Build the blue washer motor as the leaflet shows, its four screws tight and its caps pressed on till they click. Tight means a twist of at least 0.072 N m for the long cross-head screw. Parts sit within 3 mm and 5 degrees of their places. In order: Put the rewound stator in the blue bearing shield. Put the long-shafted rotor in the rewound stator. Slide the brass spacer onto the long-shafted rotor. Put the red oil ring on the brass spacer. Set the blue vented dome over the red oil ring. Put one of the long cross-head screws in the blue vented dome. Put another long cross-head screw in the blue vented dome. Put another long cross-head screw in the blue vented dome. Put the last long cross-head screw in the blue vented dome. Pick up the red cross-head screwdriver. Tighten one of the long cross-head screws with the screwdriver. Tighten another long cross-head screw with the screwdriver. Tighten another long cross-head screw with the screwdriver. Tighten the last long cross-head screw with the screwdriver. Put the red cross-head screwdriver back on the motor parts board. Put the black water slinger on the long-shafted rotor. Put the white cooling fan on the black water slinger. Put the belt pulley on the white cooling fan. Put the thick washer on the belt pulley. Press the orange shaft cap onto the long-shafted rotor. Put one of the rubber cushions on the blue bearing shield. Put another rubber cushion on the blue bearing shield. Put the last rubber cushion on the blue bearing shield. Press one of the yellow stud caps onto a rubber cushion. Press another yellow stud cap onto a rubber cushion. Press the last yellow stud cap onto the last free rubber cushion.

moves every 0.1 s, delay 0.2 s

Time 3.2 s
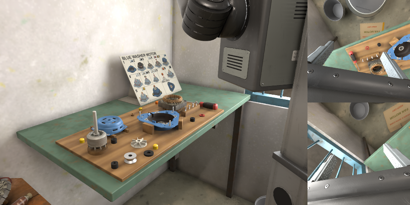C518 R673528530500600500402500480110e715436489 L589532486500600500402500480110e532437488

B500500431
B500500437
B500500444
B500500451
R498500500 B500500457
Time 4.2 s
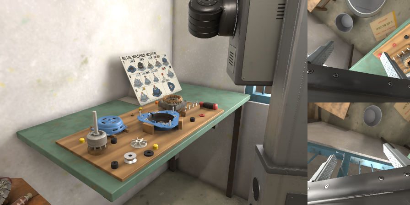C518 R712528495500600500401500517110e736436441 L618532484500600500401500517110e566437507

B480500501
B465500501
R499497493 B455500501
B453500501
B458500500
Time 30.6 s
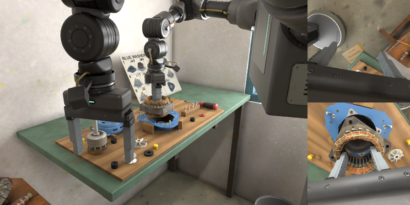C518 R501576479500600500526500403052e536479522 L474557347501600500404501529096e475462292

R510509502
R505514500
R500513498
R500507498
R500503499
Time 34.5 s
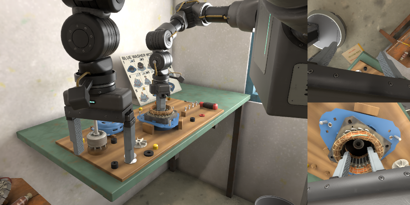C518 R505585480499600500526500404040e537487523 L474557347500600500404500529096e475462291

R482475484e485480485
R471478474e474483474
R463483467
R459486464
R458487463
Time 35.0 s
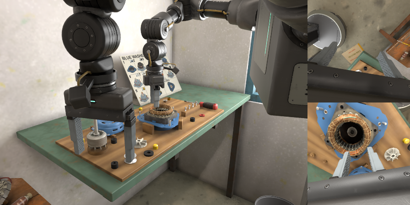C518 R495575471499600500526500404040e528479514 L474557347500600500404500529096e475462292

R459487463
R459486463
R459486464e474493454
R458486463e476492451
R458487463e478494448
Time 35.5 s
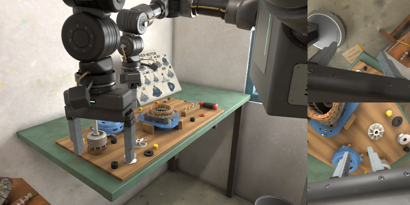C518 R472567450500600500526500404040e513476493 L474557347500600500404500529096e475462292

R459487463e481496446
R461488465
R465488469
R472491476500500500500
R481494484
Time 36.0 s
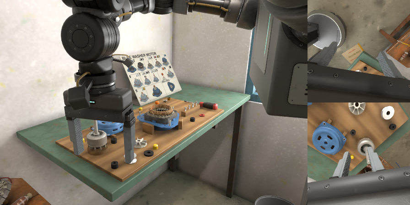C518 R453562434500600500526500404040e504474465 L474557347500600500404500529096e475462292

R490497493
R496499498
R500500500
hold
hold
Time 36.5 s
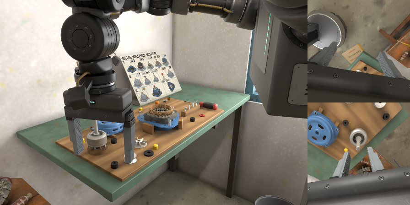C518 R448560430500600500526500404040e502475455 L474557347500600500404500529096e475462292

R500508500
R500516501
R500524501
R499526501
R500526501
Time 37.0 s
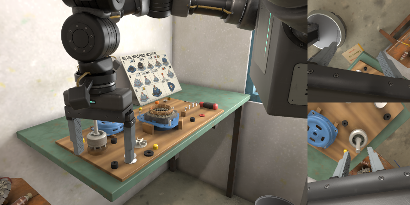C518 R448567430500600500526500404040e502479455 L474557347500600500404500529096e475462292

R501523500
R501516500
R501510500
R500504501
hold
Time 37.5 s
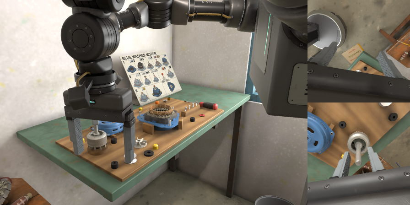C518 R448576430500600500526500404040e501486455 L474557347500600500404500529096e475462292

R500500500
R500500500500500500460
hold
R500500500
hold
hold
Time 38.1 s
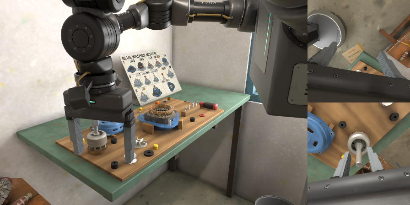C518 R448576430500600500526500404024e501486455 L474557347500600500404500529096e475462292

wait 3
R500497500
R500493500
R500488500
R502482501 L501499500
R509475507e504478518
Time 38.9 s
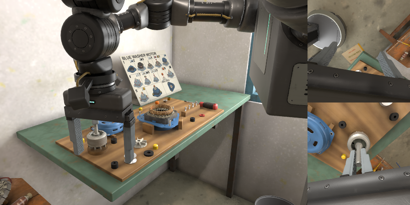C518 R448575430500600500526500404012e501485455 L474557347501600500404501529096e475462292

R518468515e508471534
R530470526e513472551
R538476534e518477560
R543480538e522475558
R543480537e526472552
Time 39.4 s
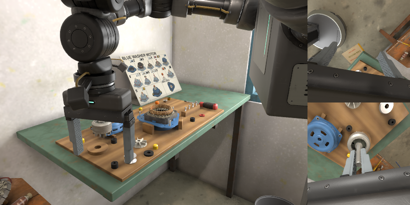C518 R459563439500600500526501404012e506474474 L474557347501600500404501529096e475462291

R543480536e529475549
R543480535e531480547
R543481536e533484546
R543483537e535486543
R544487539e538490543
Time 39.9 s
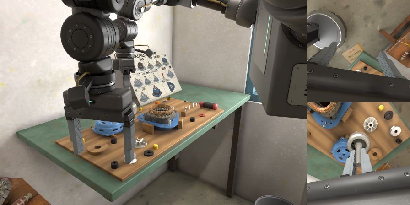C518 R478555456500600500526500404012e520464499 L474557347501600500404501529096e475462291

R544491538500500500500e540494542
R545494538e542497540
R542495536e542499536
R530498526e530501524
R516501512e515502512
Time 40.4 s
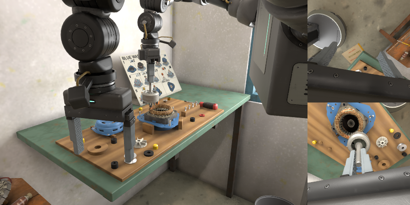C518 R499551475499600500526500404012e540461519 L474557347501600500404500529096e475462291

R505502503e504503504
R501501500e501501501
hold
R501498500
hold
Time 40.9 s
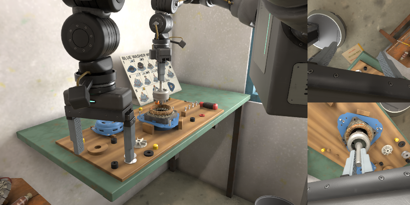C518 R505552480500600500526500404012e544462523 L474557347501600500404501529096e475462292

R501498500
hold
hold
hold
R500497498
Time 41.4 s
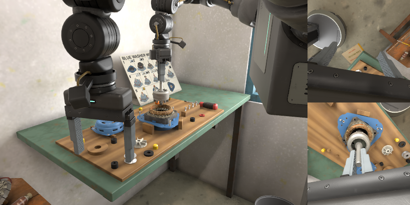C518 R505552481500600500526500404012e544462523 L474557347501600500404500529096e475462292

hold
hold
hold
R501503499
R501509499
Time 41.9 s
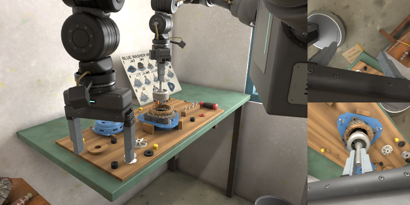C518 R505552480500600500526500404012e544462523 L474557347501600500404500529096e475462292

R501515500
R500517500
R500520500
R500520500
R501520499e494512499
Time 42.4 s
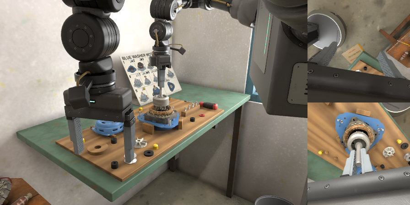C518 R505561480500600500526500404012e541468523 L474557347501600500404500529096e475462292

R501519499e495510499
R501517499
R501514499
R501510499
R500507499
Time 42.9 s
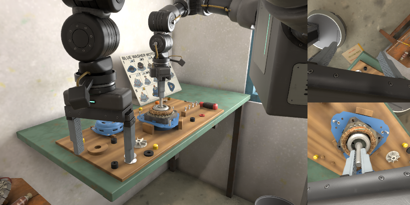C518 R505572480500600500526500404012e539475523 L474557347501600500404500529096e475462292

R500505499
R500504499
R500502499
R500500499
hold
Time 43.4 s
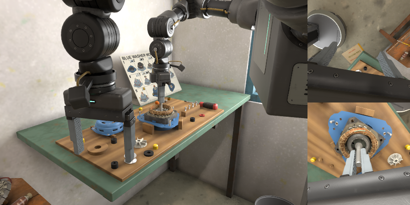C518 R505575480500600500526500404012e538478523 L474557347501600500404500529096e475462292

hold
R500500499500500500521
hold
hold
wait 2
R501500501
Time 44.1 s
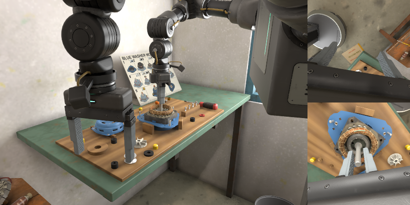C518 R505575480500600500526500404033e537478522 L474557347500600500404500529096e475462292

R502495501
R501486501
R501475502
R501466505
R503470517500500500503e520479509
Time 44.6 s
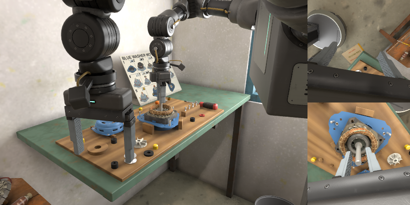C518 R505572480500600500526500404033e539474523 L474557347501600500404500529096e475462292

R506485536e530491518
R509501550500499500500e535503522
R509513555e534512522
R509519555500499500500e531515519
R509522554500499500500e528516516
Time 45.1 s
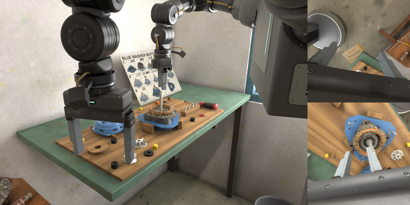C518 R508564495500600500527500404036e554472531 L474557347500600500404500529096e475462291

R509521554500499500500e527515514
R509521553e523513511
R509522554501499500500e519515509
R509522555e517519508
R509522555501499500500e515519507
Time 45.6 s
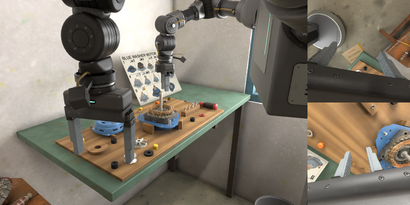C518 R513576526500600499529499404036e566479538 L474557347500600500404500529096e475462291

R509521554e511516505
R508521553501499501500e506519503
R508521553
R508520552500499500500
R507519548e488519497
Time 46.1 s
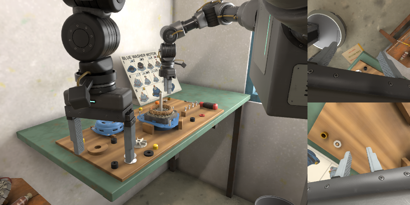C518 R517586551500600500530500405036e570489540 L474557347500600500404500529096e475462291

R505515538501499500500
R504511525
R501505514
R499502505
hold
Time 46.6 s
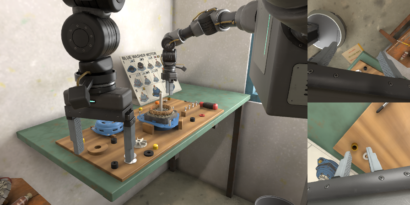C518 R520593570500600500532499405036e565496539 L474557347500600500404500529096e475462292

hold
hold
hold
hold
hold
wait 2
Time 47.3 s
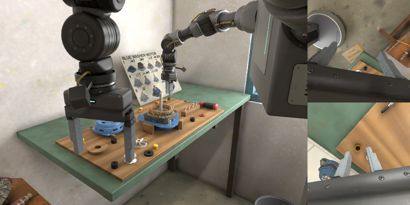C518 R520594571500600500532500405036e565496538 L474557347500600500404500529096e475462292

R501508501
R501516502
R500520501
R500518501
R501511501
hold
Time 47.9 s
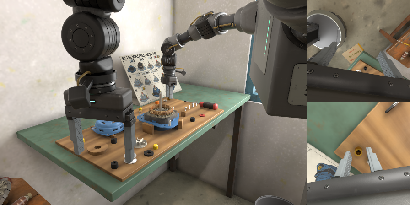C518 R520601571500600500532500405036e562500537 L474557347500600500404500529096e475462292

hold
R500500500500500500492
R500500500
hold
R500500500500500500492
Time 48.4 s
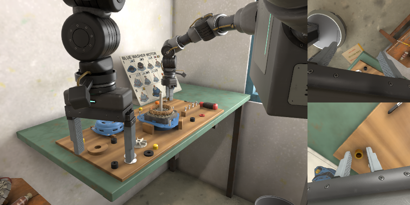C518 R520602571500600500532500405028e562501537 L474557347500600500404500529096e475462292

hold
R499499499500500500492
hold
hold
hold
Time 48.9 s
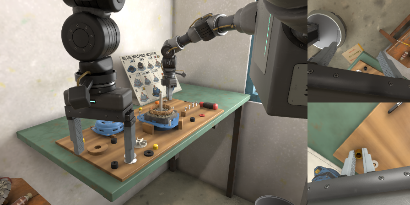C518 R520602571500600500532500405017e562501537 L474557347500600500404500529096e475462292

R500500500500500500492
hold
hold
R499488491
R497476481
R495471467
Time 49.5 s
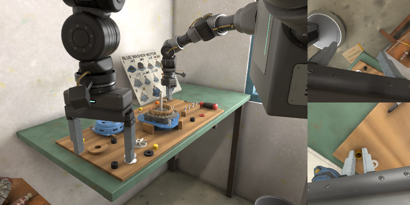C518 R519600570500600500532500405017e563500538 L474557347501600500404500529096e475462292

R493474455
R490477447e510485503 L500500499
R490478447e504487501
R491478447e500487500
R491477447
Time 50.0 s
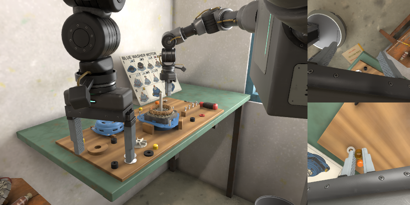C518 R516588551500600501532501405017e570492540 L474557347500600500404500529096e475462291

R491478447
R490477447
R490477446e481481493 L500500500
R490477446e476478490
R490478446e473475487 L500500500
